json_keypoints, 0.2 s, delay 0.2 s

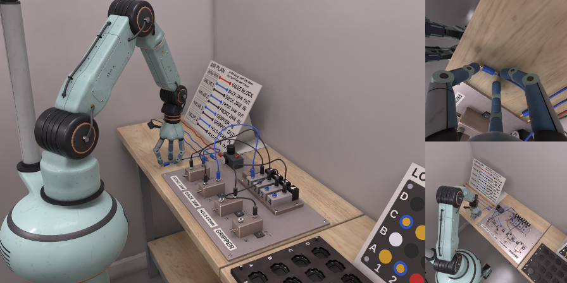R 398 194 15, -12 0 -99, 99 -1 -12, 35, tips 0 -41 147, 15 8 146, -15 10 148. Camera -279 -1015 755, 53 73 -44, 81 -59 -2
{"arm": {"points": [412.2, 194.0, 134.0, 370.8, 194.4, 18.1, 425.3, 193.8, 11.6], "thumb": [0.0, -41.2, 146.6], "index": [15.1, 8.4, 146.2], "middle": [-15.2, 9.5, 148.0]}}

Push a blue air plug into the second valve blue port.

{"arm": {"points": [411.8, 196.6, 133.1, 371.3, 194.7, 16.9, 426.1, 196.7, 10.8], "thumb": [0.0, -41.8, 146.4], "index": [15.1, 8.6, 146.2], "middle": [-15.4, 8.7, 147.4]}}
